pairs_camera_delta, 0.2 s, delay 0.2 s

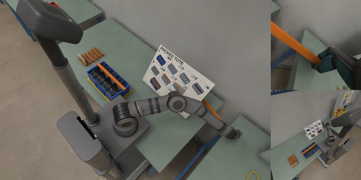R 584 288 1008, 10 60 80, 98 -21 4, 0, tips 12 38 103, 17 44 105, 4 42 104. Base. Camera 1031, 0 -52 -85

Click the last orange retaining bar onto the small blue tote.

position x=-2 y=+10 z=-6 rotation rx=+0.3 ry=+0.5 rz=+0.9 thumb thumb_x=+2 thumb_y=+6 thumb_z=-2 index index_x=+0 index_y=-5 index_z=-2 middle middle_x=+0 middle_y=-2 middle_z=+0 | base forward=+0 left=+0 turn_left=+0.0
